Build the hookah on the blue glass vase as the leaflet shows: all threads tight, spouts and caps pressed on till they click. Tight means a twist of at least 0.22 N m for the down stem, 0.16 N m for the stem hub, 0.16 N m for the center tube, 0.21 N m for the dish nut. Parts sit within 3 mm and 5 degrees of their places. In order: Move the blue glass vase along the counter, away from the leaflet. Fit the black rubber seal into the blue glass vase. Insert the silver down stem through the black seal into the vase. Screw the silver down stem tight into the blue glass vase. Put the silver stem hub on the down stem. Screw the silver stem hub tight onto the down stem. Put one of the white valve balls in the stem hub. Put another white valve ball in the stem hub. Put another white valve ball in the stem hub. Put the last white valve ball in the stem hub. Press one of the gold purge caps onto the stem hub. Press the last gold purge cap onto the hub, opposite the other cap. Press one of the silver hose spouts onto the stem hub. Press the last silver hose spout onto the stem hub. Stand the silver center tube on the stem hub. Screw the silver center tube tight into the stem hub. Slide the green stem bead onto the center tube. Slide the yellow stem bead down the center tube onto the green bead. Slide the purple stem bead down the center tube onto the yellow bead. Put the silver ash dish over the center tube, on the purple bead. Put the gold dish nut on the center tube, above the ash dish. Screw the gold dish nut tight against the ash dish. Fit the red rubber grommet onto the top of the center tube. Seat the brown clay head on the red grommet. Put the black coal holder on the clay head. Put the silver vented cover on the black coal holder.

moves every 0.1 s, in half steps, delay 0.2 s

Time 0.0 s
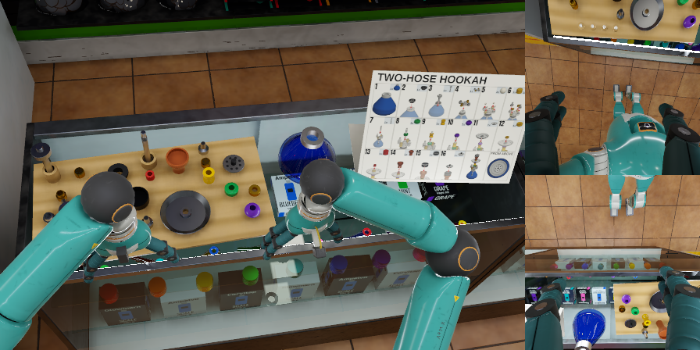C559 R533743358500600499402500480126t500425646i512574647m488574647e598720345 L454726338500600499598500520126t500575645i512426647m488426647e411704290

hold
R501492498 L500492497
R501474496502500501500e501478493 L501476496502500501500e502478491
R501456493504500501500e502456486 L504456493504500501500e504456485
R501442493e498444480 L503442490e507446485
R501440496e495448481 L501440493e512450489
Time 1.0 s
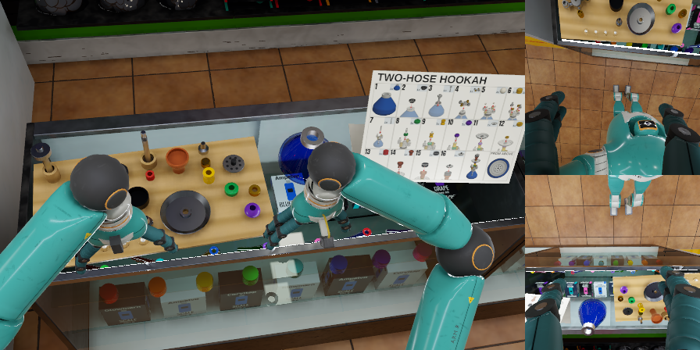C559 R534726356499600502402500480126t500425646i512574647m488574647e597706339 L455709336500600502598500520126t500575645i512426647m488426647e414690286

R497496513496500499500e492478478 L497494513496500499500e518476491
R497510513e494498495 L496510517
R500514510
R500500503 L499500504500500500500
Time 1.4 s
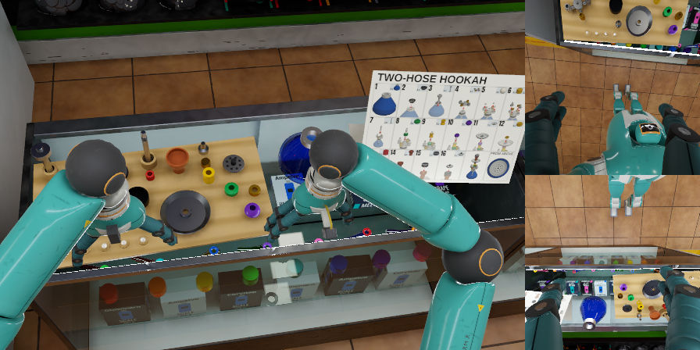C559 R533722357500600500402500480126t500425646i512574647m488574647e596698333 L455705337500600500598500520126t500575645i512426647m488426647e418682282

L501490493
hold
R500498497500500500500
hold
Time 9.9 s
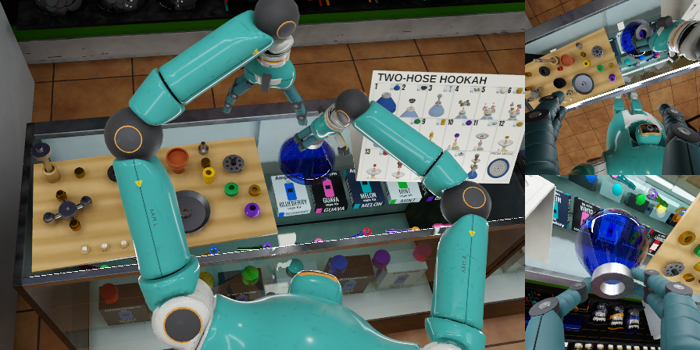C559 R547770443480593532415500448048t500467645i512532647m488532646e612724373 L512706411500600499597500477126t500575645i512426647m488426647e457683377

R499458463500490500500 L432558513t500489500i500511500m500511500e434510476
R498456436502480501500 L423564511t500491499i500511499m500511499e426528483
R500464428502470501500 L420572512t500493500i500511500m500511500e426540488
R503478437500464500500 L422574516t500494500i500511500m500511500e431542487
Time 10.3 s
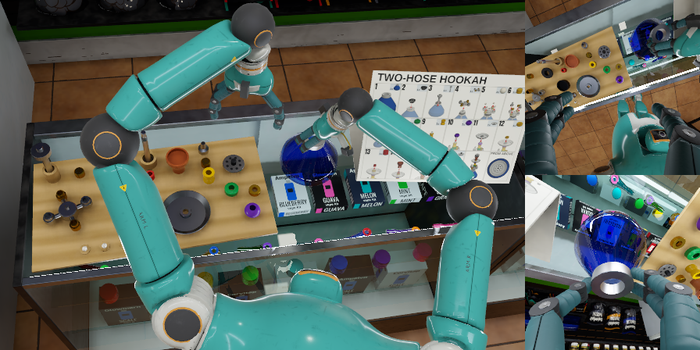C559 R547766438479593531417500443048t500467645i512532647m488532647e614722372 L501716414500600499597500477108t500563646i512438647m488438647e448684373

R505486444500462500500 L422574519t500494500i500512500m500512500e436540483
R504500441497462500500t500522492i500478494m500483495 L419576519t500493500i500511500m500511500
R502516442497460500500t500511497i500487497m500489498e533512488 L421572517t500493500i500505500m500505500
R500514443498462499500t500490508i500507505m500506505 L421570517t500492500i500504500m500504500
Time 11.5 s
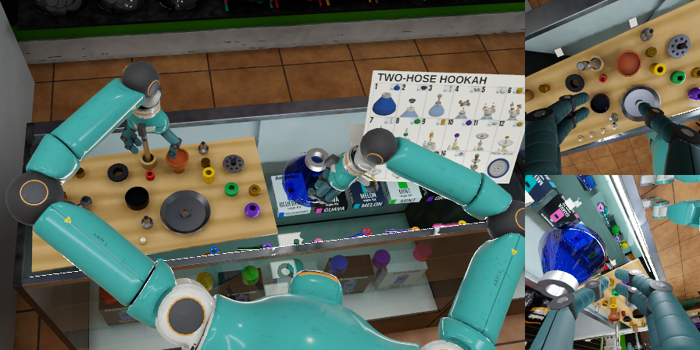C559 R548767403464593512468500405005t500488645i512511647m488510647e634726363 L450763424500600499597500477064t500543645i512461646m488461646e414709361

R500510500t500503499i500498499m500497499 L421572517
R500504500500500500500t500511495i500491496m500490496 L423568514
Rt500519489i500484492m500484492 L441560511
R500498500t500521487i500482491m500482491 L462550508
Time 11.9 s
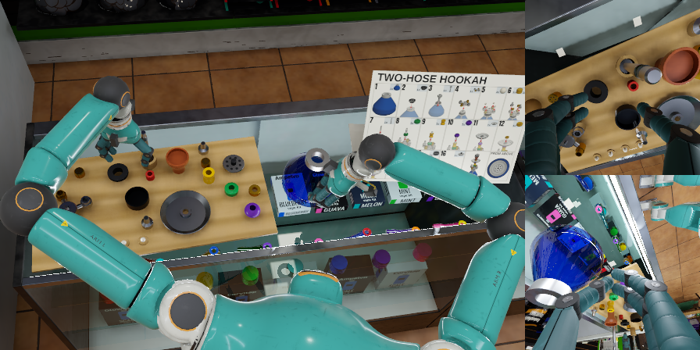C559 R548771402464593511470500405000t500494645i512506646m488505646e635728363 L432779428500600499597500477068t500543646i512458647m488458647e410714358

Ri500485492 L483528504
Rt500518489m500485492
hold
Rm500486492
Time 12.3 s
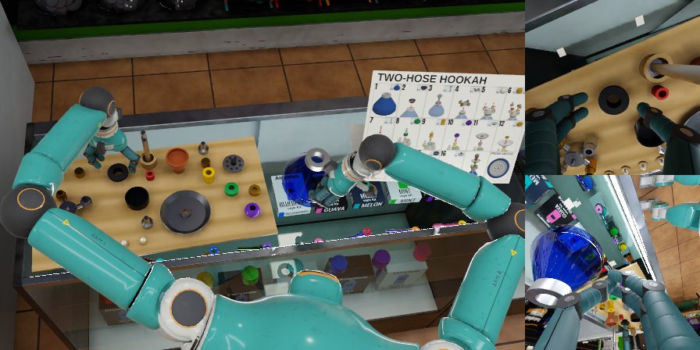C559 R548770402464593511469500405000t500498643i512502644m488501645e635728363 L425788429500600499597500477068t500543646i512458646m488458646e409717358

R501498498t500516490i500487493
R507482498t500502497i500501499m500501498
R514462499t500474504i500525504m500524503 L500500500
R516454508500502500500t500459504i500541503m500546502
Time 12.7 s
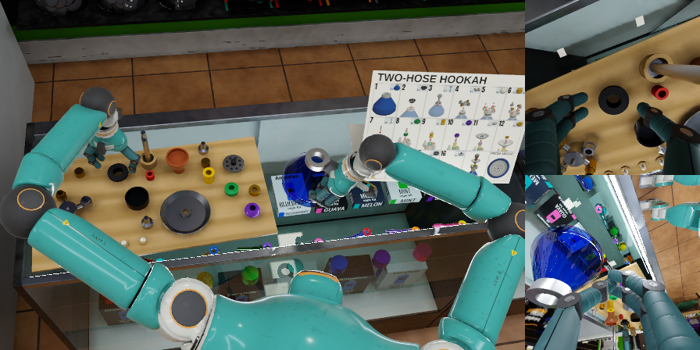C559 R548770402464593511469500405000t500498643i512502644m488501645e635728363 L425788429500600500597500477068t500543646i512458646m488458646e409717358

R515460523500506500500t500455503i500544501m500543502e498474496
R512474541500510500500t500469500i500531499
R505486556500512500500m500514498
R501492561500512500500t500494499
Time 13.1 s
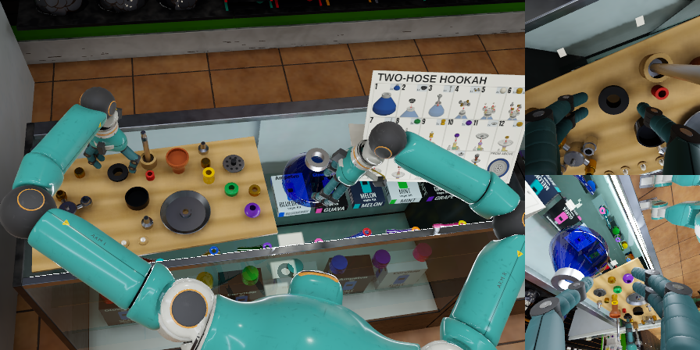C559 R551761405465593513466500406065t500458647i512540648m488541648e636723362 L425788429500600500597500477068t500543646i512458646m488458646e409717358

R501494561500512500500
R503500559500514500500
R502506557500514500500m500501500
R502518538
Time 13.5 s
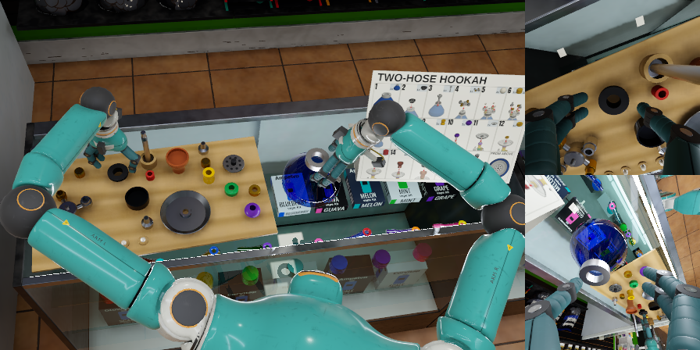C559 R552760419466593515458499409084t500449646i512550647m488550646e631723365 L425788429500600500597500477068t500543646i512458646m488458646e409717358

R500528518
R501522506
Re503496497
R500500500
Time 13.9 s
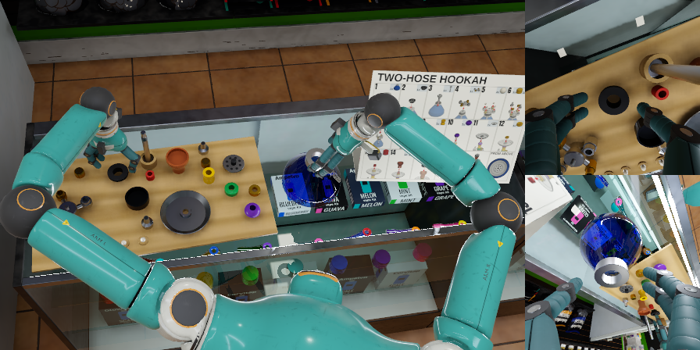C559 R552764426467593516454499411085t500449645i512550647m488551646e627725367 L425788429500600500597500477068t500543646i512458646m488458646e409717358

hold
hold
hold
R495512503501502498500
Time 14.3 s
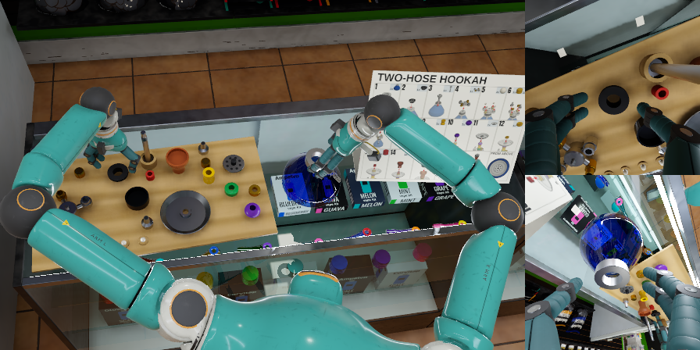C559 R552764426467593517454499411085t500449645i512550647m488551646e627724367 L425788429500600500597500477068t500543646i512458646m488458646e409717358

R489524507
R486530507
R491526505
R495516503
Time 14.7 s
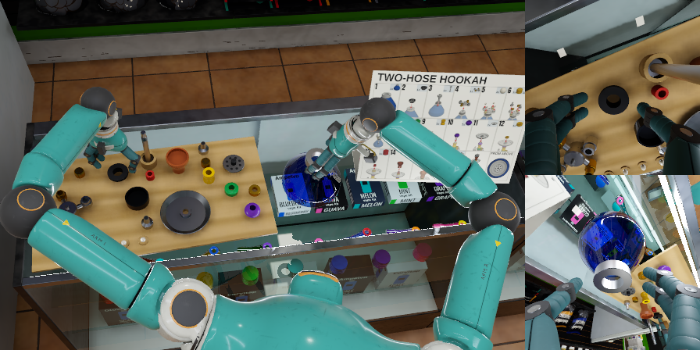C559 R551768427467593518453500412085t500449645i512550647m488551646e626726368 L425788429500600500597500477068t500543646i512458646m488458646e409717358

hold
hold
Rt500504500i500496500m500495500
Rt500505500i500495500m500494500
hold
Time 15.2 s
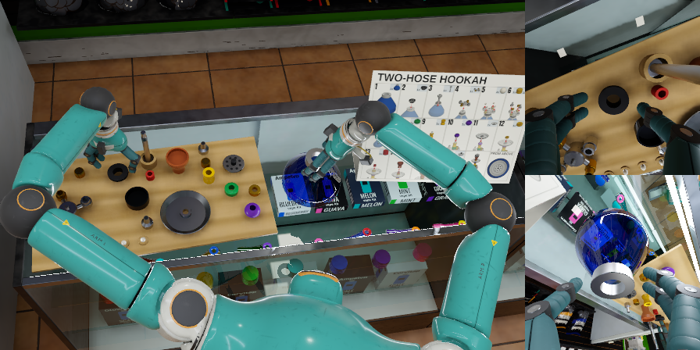C559 R550770427467593518453500412085t500449645i512550647m488550646e625727369 L425787429500600500597500477068t500543646i512458646m488458646e409717358

Rt500503500i500495500m500494500
Ri500495500m500495500
Ri500495500m500495500
Rt500502500i500495500m500495500
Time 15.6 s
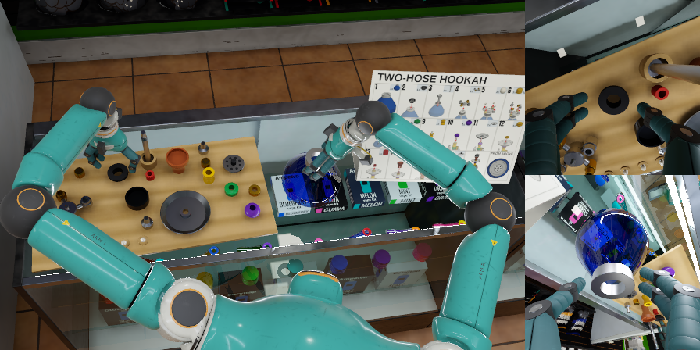C559 R550770427467593518453500412074t500453645i512545647m488544646e625727369 L425788429500600500597500477068t500543646i512458646m488458646e409717358

Rt500503500i500495500m500495500
Rt500505500i500495500m500495500
Rt500505500i500495500m500495500
Rt500505500i500495500m500495500
